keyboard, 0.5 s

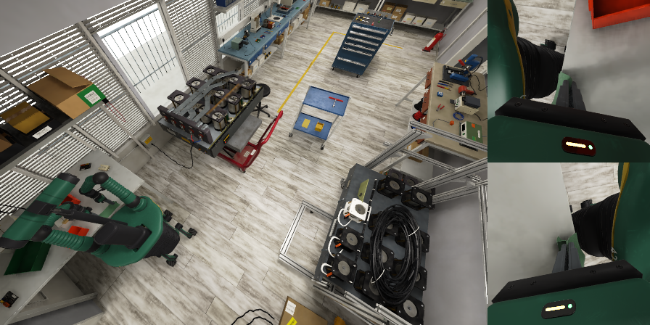R -1282 1522 404, 26 95 -16, 81 -30 -50, 4. L -1362 1523 276, 26 95 -16, -81 30 51, 5. Base. Camera 2426, -2 88 48, 100 2 0

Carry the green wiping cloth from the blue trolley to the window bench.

R> a27 f18 w17 i5 j8 x1 L> a27 f17 w17 i5 j8 x2
